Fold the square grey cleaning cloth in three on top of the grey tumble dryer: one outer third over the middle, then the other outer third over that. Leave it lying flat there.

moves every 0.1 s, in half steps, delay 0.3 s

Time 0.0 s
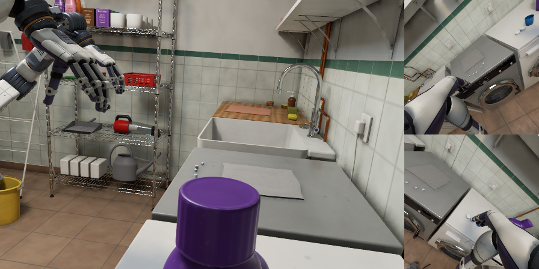C514 R443528410500600500599500486096t515488623i521606624m504606625r487607622l472604602e385519348 L424534514500600500401500514096t515512623i521394624m504394625r487393622l472396602e342537543

hold
R500496500 L500496500
R500484500e500484500 L500484500e500484500
R500466500e500466500 L500468500e500466500
R498452500e500454502 L500452500e500452500
R498446500e497452503 L498446500e501448496
R500448500e497452505 L500448500e501450496
R500456500e500456502 L500456500e500456498
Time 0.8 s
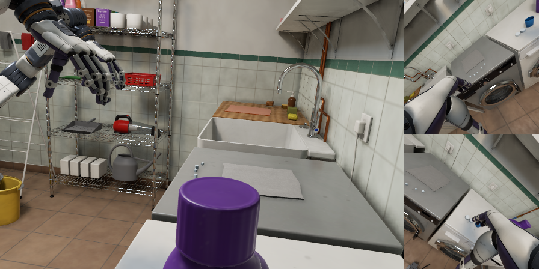C514 R443522410500600500599500486096t515488623i521606624m504606625r487607622l472604602e385513348 L425528514500600500401500514096t515512623i521394624m504394625r487393622l472396602e342531542

R500462500e500458498 L500460500e500458500
R500462500e502460499 L500460500e500460502
R500456500e500456500 L500456500e500456500
R500458500e500456500 L500458500e500458500
R500466500e503462497 L500466500e501466504
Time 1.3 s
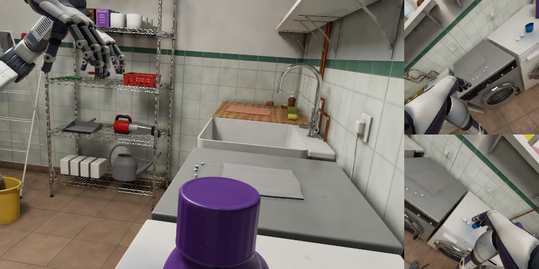C514 R443510410500600500599500486096t515488623i521606624m504606625r487607622l472604602e385502348 L424516514500600500401500514096t515512623i521394624m504394625r487393622l472396602e342519542

R500482500e505476495 L500482500e501480504
hold
R502500500
hold
hold
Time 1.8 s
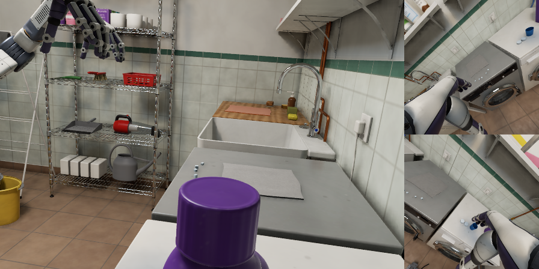C514 R443503410500600500599500486096t515488623i521606624m504606625r487607622l472604602e385494347 L424509514500600500401500514096t515512623i521394624m504394625r487393622l472396602e342512543

hold
B502500500
B509500500
B521500500
B535499500
B548499500
